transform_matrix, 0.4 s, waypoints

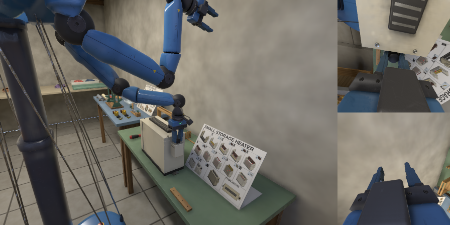R 654 -215 838, 93 0 -36, -36 0 -93, 60. L 522 -148 241, 0 0 -100, 100 0 0, 31. Base. Camera 16 -895 708, 49 81 -32, 86 -51 0
right matrix: 0.002 -0.362 0.932 0.654 -1.000 -0.003 0.001 -0.215 0.002 -0.932 -0.362 0.838; gripper: 0.060
left matrix: -0.002 1.000 0.001 0.522 1.000 0.002 0.003 -0.148 0.003 0.001 -1.000 0.241; gripper: 0.031
base: 0.000 0.000 0.000

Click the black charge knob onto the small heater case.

right matrix: 0.002 -0.362 0.932 0.655 -1.000 -0.003 0.001 -0.216 0.002 -0.932 -0.362 0.838
left matrix: -0.002 1.000 0.005 0.522 1.000 0.002 0.000 -0.148 0.000 0.005 -1.000 0.235; gripper: 0.000
